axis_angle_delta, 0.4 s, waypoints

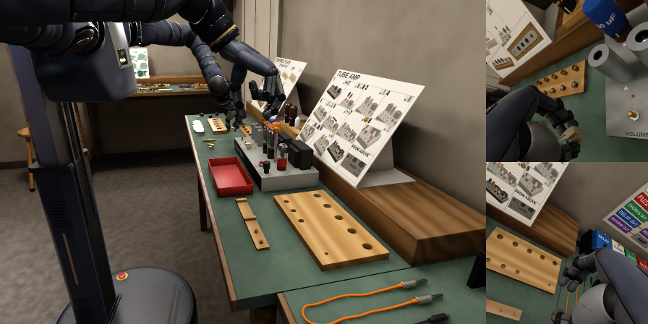R 459 -329 312, 0 0 -100, 100 0 0, 30, tips 15 24 124, 23 69 125, 6 70 125, -10 40 66, -21 39 60. L 426 343 86, -18 19 -97, -72 -70 0, 12, tips 15 -33 124, 24 -61 126, 6 -58 125, -9 -41 57, -21 -41 51. Base. Camera 402 -915 450, 5 92 -38, 100 -6 0

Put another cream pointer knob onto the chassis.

right position: 0.0 0.0 0.0; gripper: 3.0; thumb: 0.0 0.0 0.0; index: 0.0 0.1 0.0; middle: 0.0 0.1 0.0; ring: 0.0 0.0 0.0; little: 0.0 0.0 0.0
left position: 1.1 -1.7 1.6; rotation: 0.00 0.00 -1.00 31.0; gripper: 0.0; thumb: 0.2 -1.3 -0.4; index: -0.2 0.8 -0.3; middle: 0.0 0.4 -0.2; ring: -0.1 -0.2 -0.1; little: 0.0 0.0 0.0
base: 0.0 0.0 0.0
